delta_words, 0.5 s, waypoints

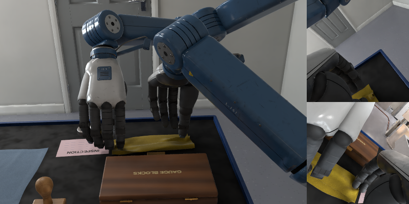R -103 431 711, 0 100 -1, 8 -1 -100, 36, tips 21 38 177, 30 94 179, 6 95 178, -18 96 173, -39 99 155. L 62 410 722, 0 100 -2, 6 -2 -100, 23, tips 21 -44 177, 30 -88 178, 6 -89 178, -18 -89 173, -39 -92 155. Camera 453, -1 43 90, 100 2 0

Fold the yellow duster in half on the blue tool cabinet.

R down 1 tipaway 0 open 1t500500500i501500499m500500500r500500500l500500500 L right 1 down 1 near 15 tipnear 1 tipright 1 close 16t501489498i500509499m500507499r500503500l500503500
